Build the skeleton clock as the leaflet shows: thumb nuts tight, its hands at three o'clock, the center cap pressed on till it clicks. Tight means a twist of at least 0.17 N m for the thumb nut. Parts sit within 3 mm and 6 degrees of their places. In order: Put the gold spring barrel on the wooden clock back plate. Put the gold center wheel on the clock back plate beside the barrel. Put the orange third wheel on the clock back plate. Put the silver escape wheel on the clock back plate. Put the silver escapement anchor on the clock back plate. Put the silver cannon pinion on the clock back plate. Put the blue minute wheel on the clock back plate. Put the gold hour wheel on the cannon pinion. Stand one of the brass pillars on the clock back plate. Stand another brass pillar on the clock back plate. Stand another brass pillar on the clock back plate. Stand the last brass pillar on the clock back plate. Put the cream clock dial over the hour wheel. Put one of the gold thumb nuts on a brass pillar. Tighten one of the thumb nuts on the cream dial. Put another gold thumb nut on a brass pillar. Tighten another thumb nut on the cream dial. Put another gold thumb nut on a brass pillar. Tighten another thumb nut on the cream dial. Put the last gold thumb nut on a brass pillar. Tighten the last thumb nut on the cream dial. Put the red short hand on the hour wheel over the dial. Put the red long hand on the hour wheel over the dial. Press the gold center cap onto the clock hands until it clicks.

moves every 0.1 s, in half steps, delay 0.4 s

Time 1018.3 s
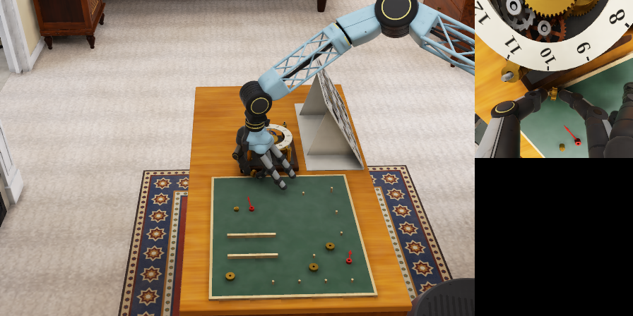C537 R507791613499600501587502451020t500476676i530624657m500520678r470623659e604665631

Rt500505500m500495500
Rt500501499m500499499
Rt500504498i500497502m500495497r500497502
Rt500506497i500493506m500491496r500493506
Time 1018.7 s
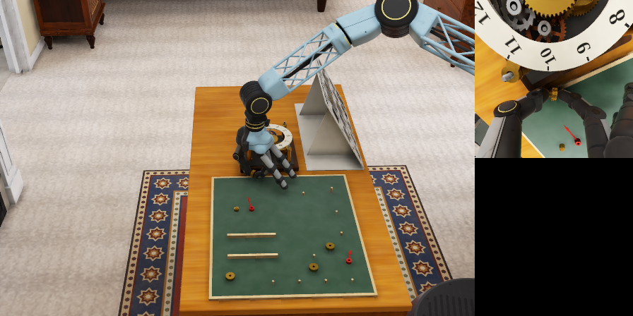C537 R506791613499600501587502451011t500481676i530625657m500515678r470624657e604665631

Ri500493506r500492506
Ri500492506r500492506
Ri500492506r500492506
Ri500492506r500492505
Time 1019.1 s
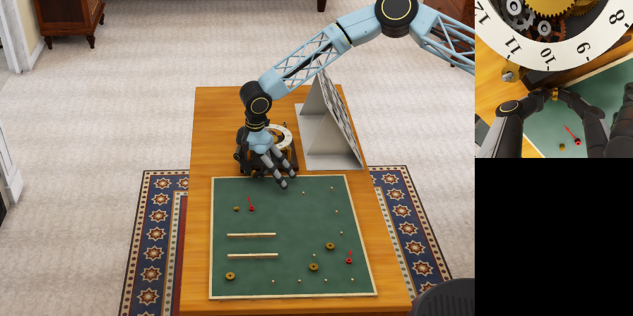C537 R506791613499600501587502451009t500482676i530623658m500514678r470623658e604666631

Ri500492505r500492505
Ri500492505r500492505
Ri500492505r500492505
R498502501i500492505r500492504
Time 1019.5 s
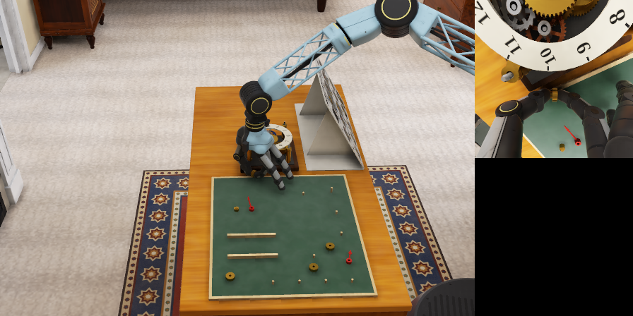C537 R506791613499600501587502451008t500483675i530613666m500514677r470613666e604666631

R498494501i500492504r500492504
R497486499i500495502r500493504
R497482495
R498484485i500497501
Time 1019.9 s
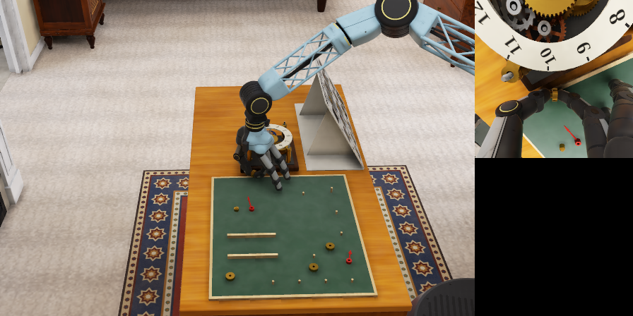C537 R506791613499600501587502451008t500483675i530604672m500514677r470603672e604665631

R504486467
R512488451
R524494439
R533498434
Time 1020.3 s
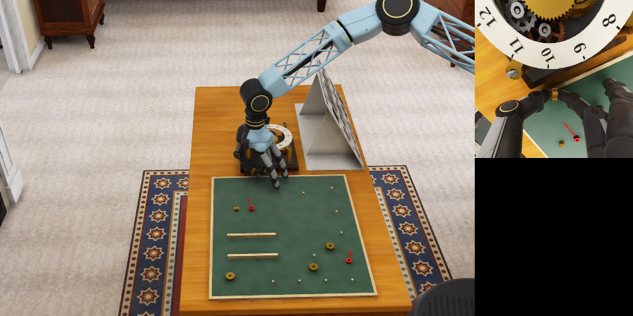C537 R507788612499600501587502451008t500483675i530597675m500514677r470595676e605663630

R536502432e512456488
R537504433
R536504436
R533506438
